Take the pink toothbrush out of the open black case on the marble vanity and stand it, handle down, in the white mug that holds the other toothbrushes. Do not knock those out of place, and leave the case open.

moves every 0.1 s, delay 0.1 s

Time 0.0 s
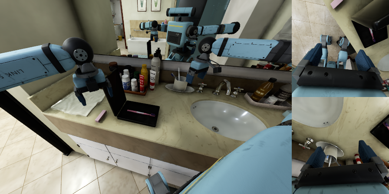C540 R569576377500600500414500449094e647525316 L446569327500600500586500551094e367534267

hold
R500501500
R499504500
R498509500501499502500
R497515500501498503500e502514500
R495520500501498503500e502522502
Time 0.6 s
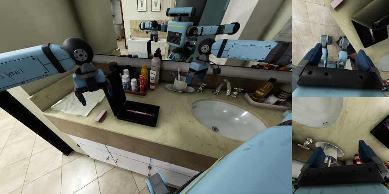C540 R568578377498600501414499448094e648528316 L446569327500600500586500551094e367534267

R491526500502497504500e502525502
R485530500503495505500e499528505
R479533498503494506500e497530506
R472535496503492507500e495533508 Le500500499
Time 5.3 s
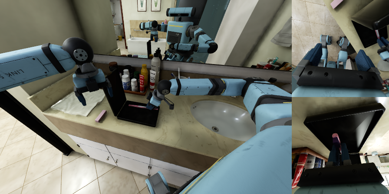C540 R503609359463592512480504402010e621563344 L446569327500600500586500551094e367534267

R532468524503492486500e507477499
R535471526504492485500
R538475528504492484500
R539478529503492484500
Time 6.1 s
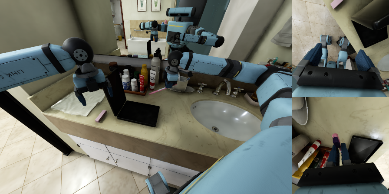C540 R536587383503598517510517402010e628551340 L446569327500600500586500551094e367534267

R542484532504493484500
R541485531504492485500
R537486528504493486500
R531488524503494488500
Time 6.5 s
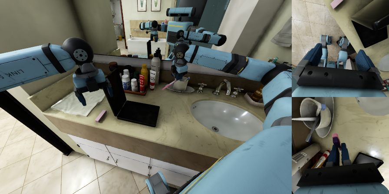C540 R555580397522595524525518405010e631548337 L446569327500600500586500551094e367534267

R521492518502496492500
R513496511502498495500e503495498
R507498505501499497500
hold
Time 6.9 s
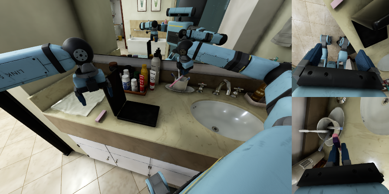C540 R563577404531591528532517407010e632547337 L446569327500600500586500551094e367534267

hold
hold
R502498503501499498500
R504495508501498496500
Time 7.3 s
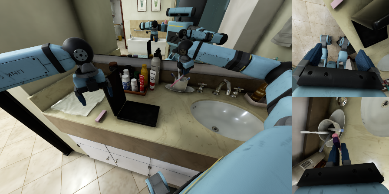C540 R564576404532590528533517407010e632547337 L446569327500600500586500551094e367534267

R508491514501497492500
R512487520502495489500
R515483525503494486500
R517480528504493484500
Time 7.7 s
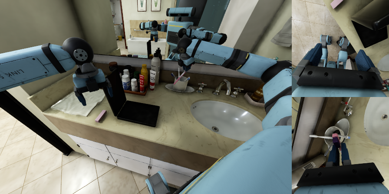C540 R569571413544583533542514410010e629546340 L446569327500600500586500551094e367534267

R518480529504493483500
R518480530504493483500
R517482529504493484500
R515485526504493485500
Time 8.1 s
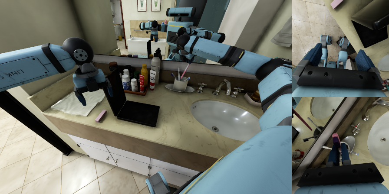C540 R577562426559568543553506416010e625545343 L446569327500600500586500551094e367534267

R512494521503494488500
R508504515502496492500
R505515508501498495500
R502523503501499498500
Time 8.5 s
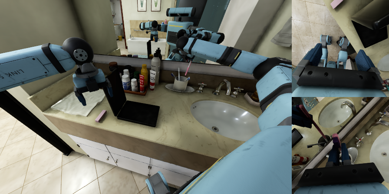C540 R580563432565559548559501419010e624545343 L446569327500600500586500551094e367534267

R501527501
R500527500
R500526500e500502500
R499525500
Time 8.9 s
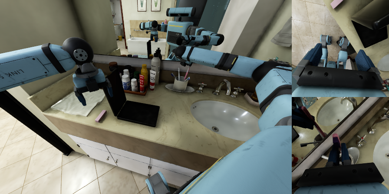C540 R581575433565558549559501420010e625548343 L446569327500600500586500551094e367534267

R499524500
R499524499
R498522500
R498520500
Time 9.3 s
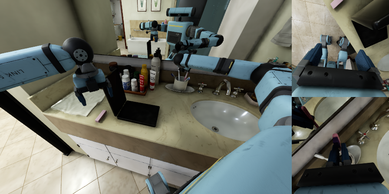C540 R580586433565558549559501420010e624550343 L446569327500600500586500551094e367534267

R498515499
R498512499
R499508500
R499504500
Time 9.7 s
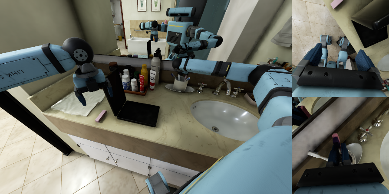C540 R579591433565558549559501420010e623552344 L446569327500600500586500551094e367534267

R499502500
hold
hold
hold
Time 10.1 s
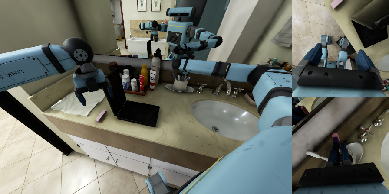C540 R579592433565558549559501420010e623552344 L446569327500600500586500551094e367534267

R500500500500500500514
hold
hold
hold
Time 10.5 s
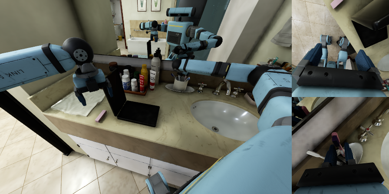C540 R579592433565558549559501420024e623552344 L446569327500600500586500551094e367534267

R498498498
R495495496
R490490492
R484485488
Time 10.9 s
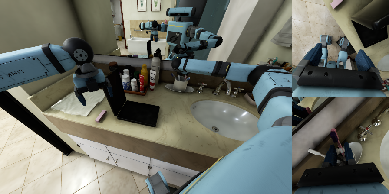C540 R577590431565558549560501420024e623552344 L446569327500600500586500551094e367534267

R479478485
R478471483
R479467484
R481466485e493489506
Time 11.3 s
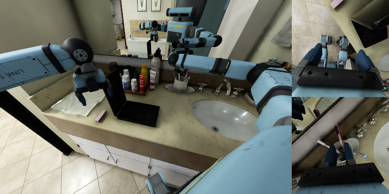C540 R567577424565558549560502420024e621550346 L446569327500600500586500551094e367534267

R484471488
R489480493
R494489496
hold
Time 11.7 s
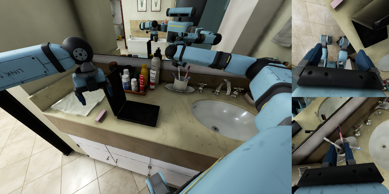C540 R562567420565558549560501420024e619546347 L446568327500600500586500551094e367534267

hold
hold
hold
hold
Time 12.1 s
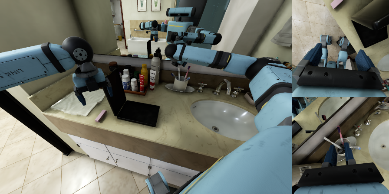C540 R562567420565558549560501420024e619546347 L446568327500600500586500551094e367534267

hold
hold
hold
hold
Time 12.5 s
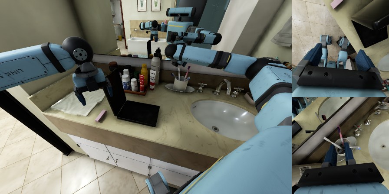C540 R562567420565558549559501420024e619546347 L446568327500600500586500551094e367534267

done
